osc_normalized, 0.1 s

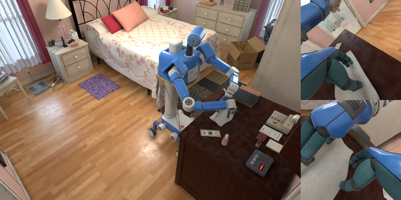R 598 -58 875, 0 0 -100, 4 100 0, 58, tips 15 10 124, 21 83 125, 4 83 125. L 492 -54 875, 0 0 -100, 3 100 0, 58, tips 15 -10 124, 21 -83 125, 4 -83 125. Base. Camera 1011 -1387 2121, -55 51 -66, 69 72 -2

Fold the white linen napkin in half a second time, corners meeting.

[-0.006, 0.001, -0.036, 0.000, 0.000, 0.000, -0.21, 0.000, 0.000, 0.000, 0.000, 0.000, 0.000, 0.000, 0.000, 0.000, -0.002, 0.001, -0.033, 0.000, 0.000, 0.000, -0.21, 0.000, 0.000, 0.000, 0.000, 0.000, 0.000, 0.000, 0.000, 0.000, 0.000, 0.000, 0.000]
